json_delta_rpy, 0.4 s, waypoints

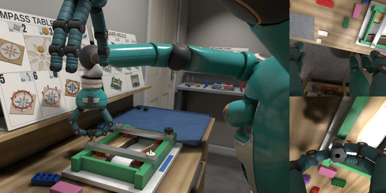R 581 73 958, 0 0 -100, -94 -35 0, 22, tips 0 -22 129, 12 18 130, -12 17 130. L 470 337 1199, 0 0 -100, 0 -100 0, 126, tips 0 75 145, 12 -74 147, -12 -74 147. Base. Camera 298 702 1218, 19 -96 -19, -98 -20 5

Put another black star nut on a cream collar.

{"right": {"position": {"x": -0.8, "y": 0.7, "z": -3.3}, "grip": 0.06, "thumb": {"thumb_x": 0.0, "thumb_y": 7.3, "thumb_z": -3.1}, "index": {"index_x": 0.0, "index_y": -6.3, "index_z": -2.8}, "middle": {"middle_x": 0.0, "middle_y": -6.3, "middle_z": -2.9}}, "left": {"position": {"x": -0.2, "y": -0.2, "z": 0.1}}, "base": {"forward": -0.1, "left": -0.2, "turn_left": 0.0}}
